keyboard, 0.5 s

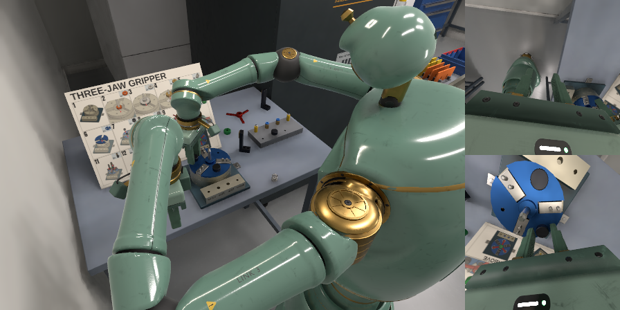R -118 595 660, 0 100 0, -35 0 -94, 31. L -129 515 384, 0 100 -1, -38 1 93, 38. Base. Camera 685, 0 67 75, 100 0 0

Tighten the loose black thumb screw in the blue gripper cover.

R> e7 x31
